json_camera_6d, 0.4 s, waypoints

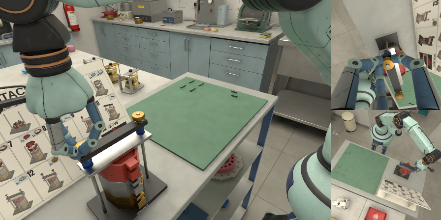R -157 68 374, 5 85 53, 2 -53 85, 17, tips 0 -15 144, 17 11 147, -10 -11 138. Base. Camera 476, -5 -84 -53
{"arm": {"position": [-0.157, 0.068, 0.374], "rotation": [-0.999, 0.035, 0.040, 0.016, -0.530, 0.848], "gripper": 0.017, "thumb": [0.000, -0.015, 0.144], "index": [0.017, 0.011, 0.147], "middle": [-0.010, -0.011, 0.138]}, "base": [0.000, 0.000, 0.000]}

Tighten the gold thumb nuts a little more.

{"arm": {"position": [-0.155, 0.062, 0.376], "rotation": [-0.999, 0.037, 0.040, 0.014, -0.533, 0.846], "gripper": 0.003, "thumb": [0.000, -0.015, 0.144], "index": [0.012, 0.004, 0.143], "middle": [-0.013, 0.012, 0.145]}, "base": [0.000, 0.000, 0.000]}
